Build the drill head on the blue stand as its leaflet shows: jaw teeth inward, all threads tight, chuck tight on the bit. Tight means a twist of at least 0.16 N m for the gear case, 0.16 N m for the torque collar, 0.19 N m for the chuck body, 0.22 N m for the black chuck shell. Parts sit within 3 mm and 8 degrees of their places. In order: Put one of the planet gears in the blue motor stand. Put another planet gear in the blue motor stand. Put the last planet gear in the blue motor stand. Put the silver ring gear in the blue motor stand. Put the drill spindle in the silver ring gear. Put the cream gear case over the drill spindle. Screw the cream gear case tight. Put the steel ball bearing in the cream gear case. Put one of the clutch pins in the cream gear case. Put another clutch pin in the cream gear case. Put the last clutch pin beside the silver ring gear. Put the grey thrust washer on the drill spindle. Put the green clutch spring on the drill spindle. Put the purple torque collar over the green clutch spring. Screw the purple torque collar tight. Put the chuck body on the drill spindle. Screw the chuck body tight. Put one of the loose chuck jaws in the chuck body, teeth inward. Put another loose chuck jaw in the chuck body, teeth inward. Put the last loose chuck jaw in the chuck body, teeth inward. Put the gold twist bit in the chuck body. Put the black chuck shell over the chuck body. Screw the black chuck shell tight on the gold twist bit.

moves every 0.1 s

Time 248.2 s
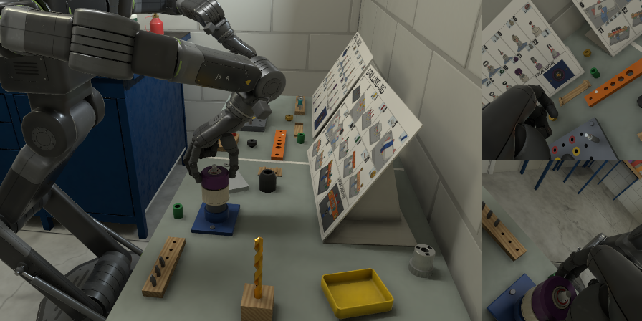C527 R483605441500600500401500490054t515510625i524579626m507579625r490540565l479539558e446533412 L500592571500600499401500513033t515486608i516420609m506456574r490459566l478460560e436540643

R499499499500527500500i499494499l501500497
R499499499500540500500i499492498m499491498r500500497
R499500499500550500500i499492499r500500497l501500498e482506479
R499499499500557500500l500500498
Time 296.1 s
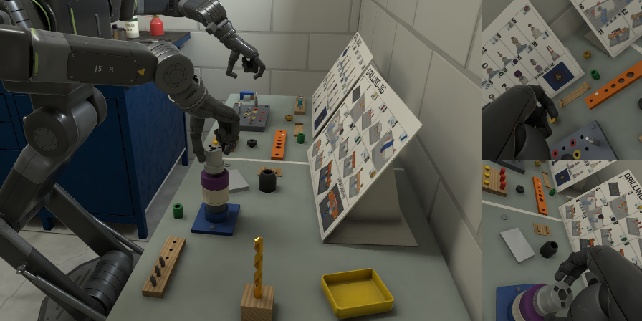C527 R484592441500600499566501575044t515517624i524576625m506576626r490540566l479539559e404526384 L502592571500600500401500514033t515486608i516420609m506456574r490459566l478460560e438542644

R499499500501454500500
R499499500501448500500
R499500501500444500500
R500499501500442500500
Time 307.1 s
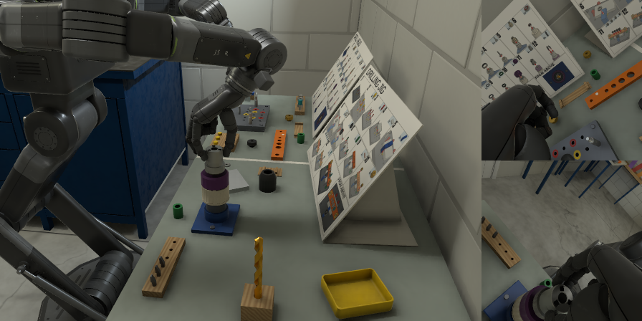C527 R484592441500600500401500485029t515522624i524565626m506566625r490540564l479539558e445526411 L502592571500600499401500514033t515486608i516420609m506456574r490459566l478460560e438541644

R499500500500506500500t500511498i499493498m500494498r500500497l501501497
R498499500500514500500r500500497l501500497
R498499500500525500500l500500498
R499500499500535500500t502511498m500493498r500500497l500500498
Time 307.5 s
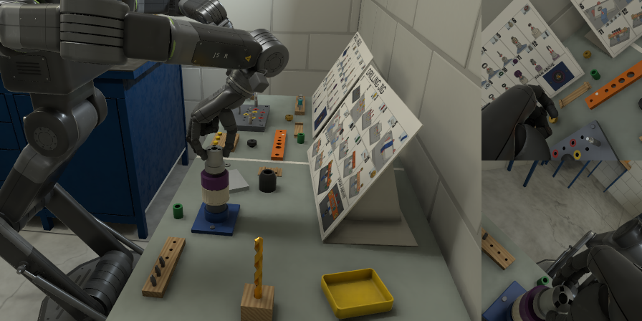C527 R483592441500600500400500501028t514522624i524564625m506566625r491540560l479539555e444527410 L502592571500600499401500514033t515486608i516420609m506456574r490459566l478460560e438541644

R499500499500547500500t503512498l500500498e484504482
R499499500500555500500r500501497l500501498
R499499500500560499500t503514497i499493498m499492497l500501498e470499471
R499500500500562499500t503515497i499492498
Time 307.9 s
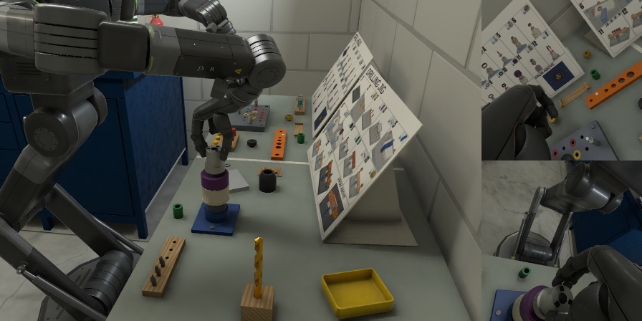C527 R483592441500600499423500564028t514522624i524564625m506566625r491541557l479540552e436529402 L502592571500600499401500514033t515486608i516420609m506456574r490459566l478460560e438541644

R499500499500561499500r499501499l500501499
R500500499501561500500e454500469
R500500499501562499500r499501499l500501499
R500500499500561499500
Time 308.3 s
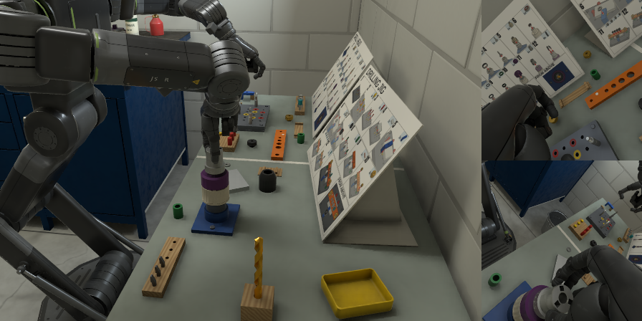C527 R484592441499600499494501600027t515522624i524564625m506566625r490542556l478541551e419528390 L502592571500600499401500514033t515486608i516420609m506456574r490459566l478460560e438541644

R500500499500555499500e458494482 Le500501500
R500500499500550499500e466488488
R500500498500545499500
R499500498500540499500
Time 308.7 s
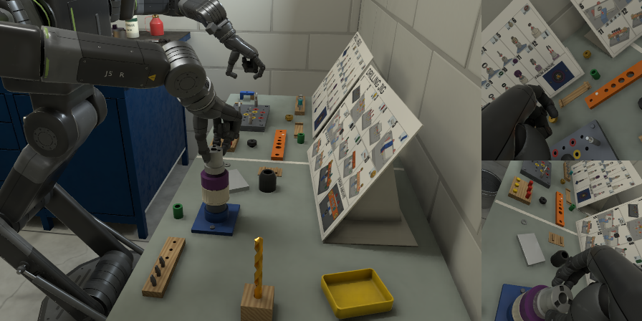C527 R484592441499600500558501581027t515523624i524564625m506566625r490542556l478542551e406525385 L502592571500600499401500514033t515486608i516420609m506456574r490459566l478460560e438541644

R499500499500538500500
R499500499500536500500
R499500499499537500500
R499500499499537500500
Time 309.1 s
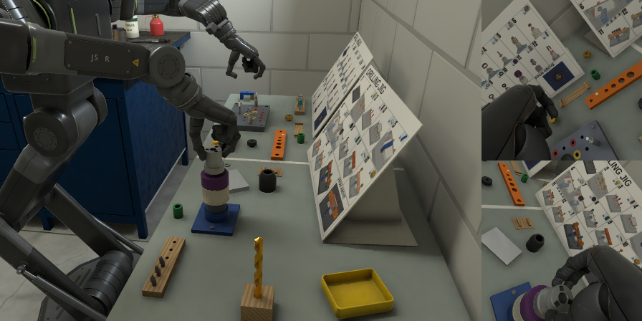C527 R484592441499600500590500544027t515523624i524564625m506566625r490542556l478542551e403523384 L502592571500600499401500514033t515486608i516420609m506456574r490459566l478460560e438541644

R499500499499539500500
R499500498499543500500
R499500498499548499500
R499500498499553500500
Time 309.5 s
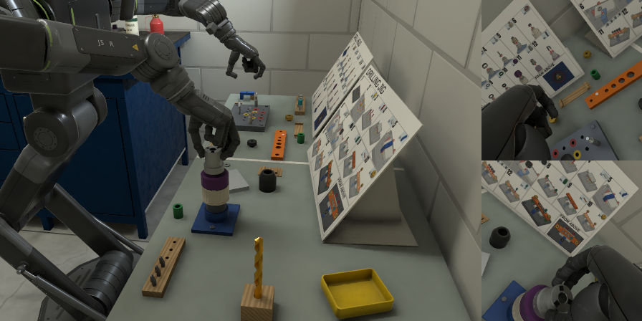C527 R484592441500600501599500490027t516523624i524564625m506566625r490542556l478542551e408523386 L502592571500600499401500514033t515486608i516420609m506456574r490459566l478460560e438541644

R499500499499557500500
R499500499500560500500e555495531
R499500499500561500500
R498500499500562500500e549498536
